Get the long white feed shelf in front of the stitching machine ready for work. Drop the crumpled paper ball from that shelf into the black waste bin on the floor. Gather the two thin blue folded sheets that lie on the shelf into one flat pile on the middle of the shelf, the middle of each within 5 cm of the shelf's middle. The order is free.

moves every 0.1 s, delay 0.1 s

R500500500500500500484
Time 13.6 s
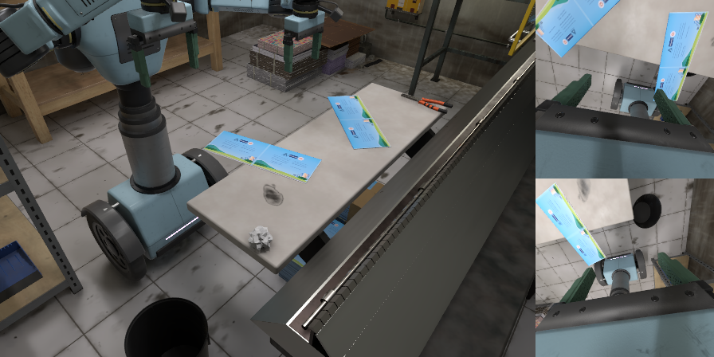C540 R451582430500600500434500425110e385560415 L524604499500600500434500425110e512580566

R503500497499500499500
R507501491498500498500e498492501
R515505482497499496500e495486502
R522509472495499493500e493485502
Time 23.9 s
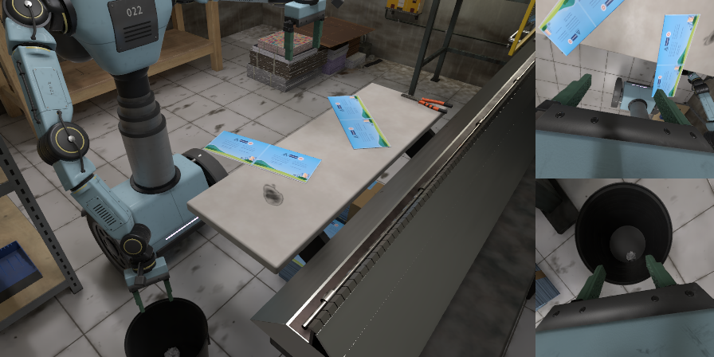C540 R421743398515594470411500455071e375630437 L524596499500600500434500425110e512572566

hold
hold
R503494501 L502504503500501498460
R507486502500499500500 L505511508500502495460e502500513
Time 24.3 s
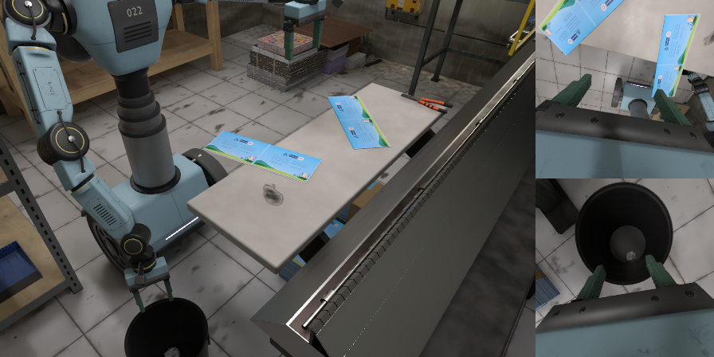C540 R422742398515594470411500455071e375630436 L524597499501600500433501426109e512573567

R511475503500497500500 L510520515501504491460e503497525
R515466504500496500500 L514526521501506487460e502496533
R519458507500495500500 L516530525501507485460
R522453511500494500500 L516530526500508483467
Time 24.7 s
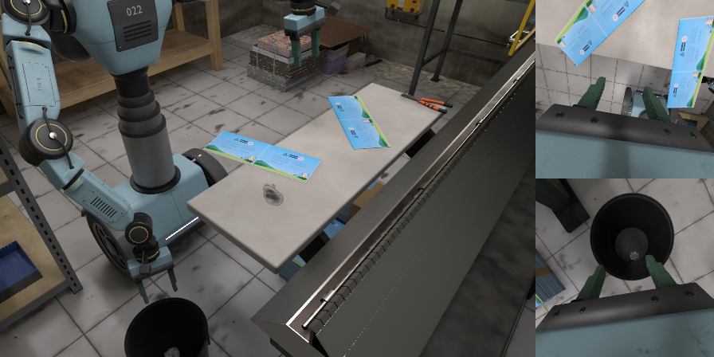C540 R428728400517594470413500450071e370620426 L529607507519598501429514431051e513572579

R521454511500494500500 L514530527501509483500
R518458509500495500500 L511528527501509483500
R512469507500497500500 L509526527500509483500
R507480506500498500500 L508525526500510483500
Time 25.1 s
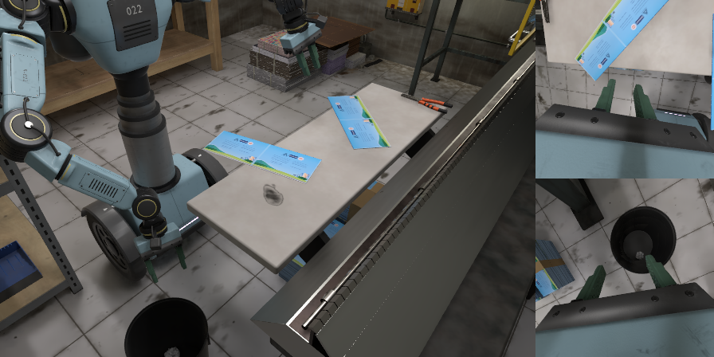C540 R435711404519594471417500444071e367611418 L534620519543590497426533441032e510577595

R503490504 L508524525501510483500
L507522524500510483500
L506521525500510483500
L505519525500511484500
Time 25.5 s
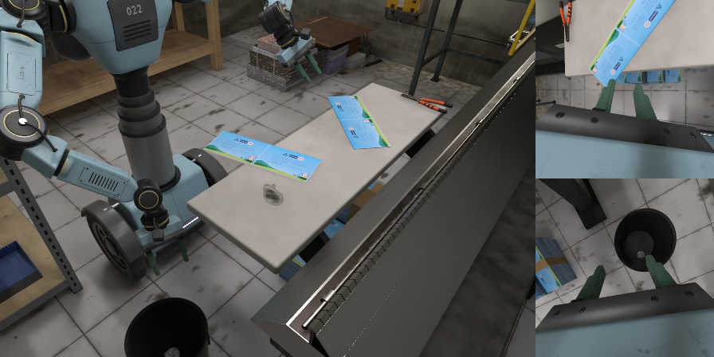C540 R436708405519594471417500444071e367610417 L537630530564577490429552452032e504580610

L504517523500511485500
L503516522500511484500
L503514520500512484500
L502513520500512485500
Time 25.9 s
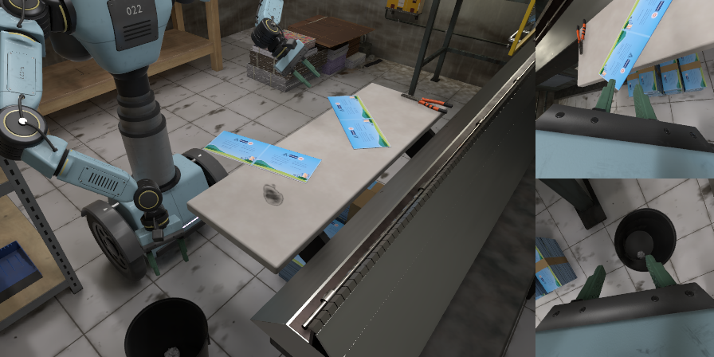C540 R436708405519594471417500444071e367610417 L539637539577560478436568464032e497580622

L502513519500512485500
L502512518500513485500
L503511517500514485500
L505509517500514485500
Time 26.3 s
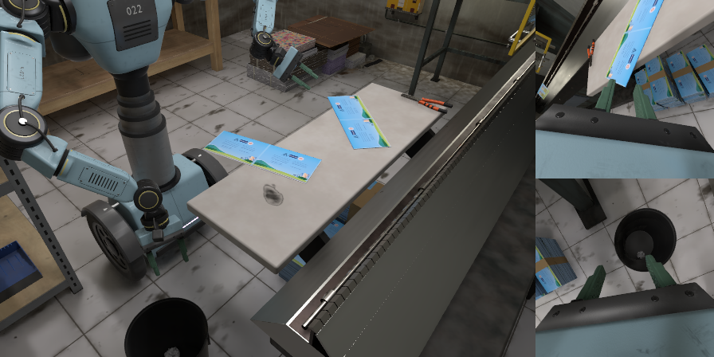C540 R436708405519594471417500444071e367610417 L540642547583542463447581476032e491577630

L505509515500513486500
L506509514500514486500
L507508511500514487500
L509508509500514487500
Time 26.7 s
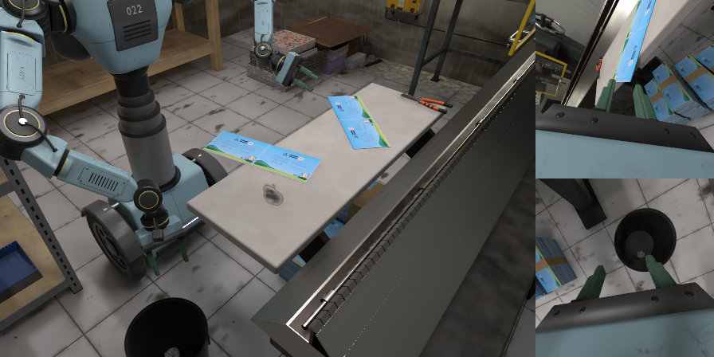C540 R436708405519594471417500444071e367610417 L542646553580526446461591485032e489576633

L510507507501515487500
L510507506501515487500
L512507505501515487500
L516507504501516487500
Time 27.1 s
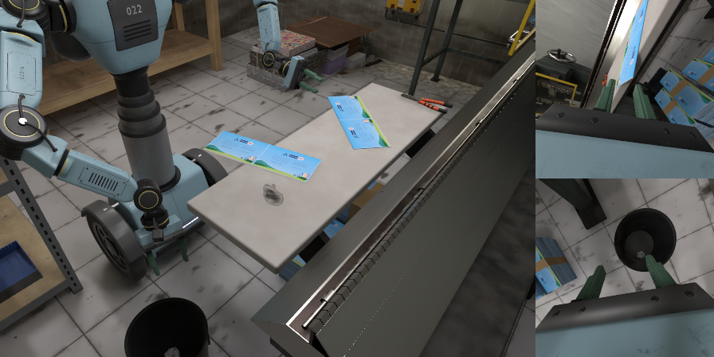C540 R436708405519594471417500444071e367610417 L547649556570512430477597494032e490580631

L519506502501516488500
L521507501501515489500
L522507498501514490500
L521507497501513491500
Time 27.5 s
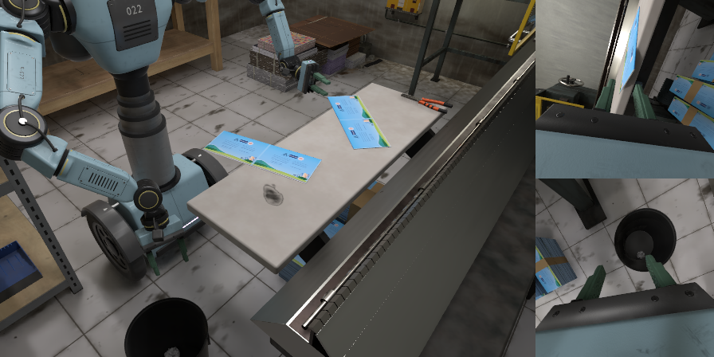C540 R436708405519594471417500444071e367610417 L556652557554503416493600499032e494587625

L516505497501509493500
L510504498501505495500
L505502499
hold
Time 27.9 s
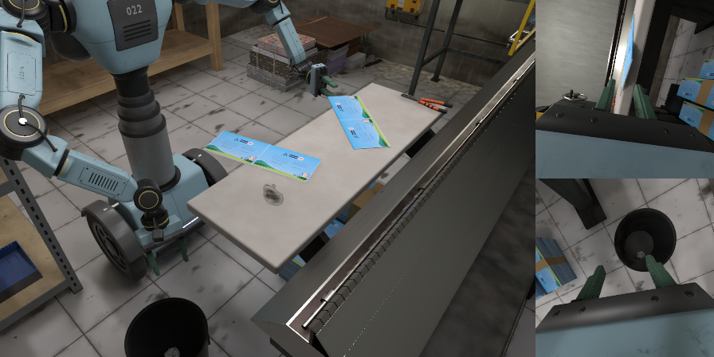C540 R436708405519594471417500444071e367610417 L561654556545500411500600500032e496592619

L500500500500500500500
hold
L501500500
L503500496
L505499490
L508500482
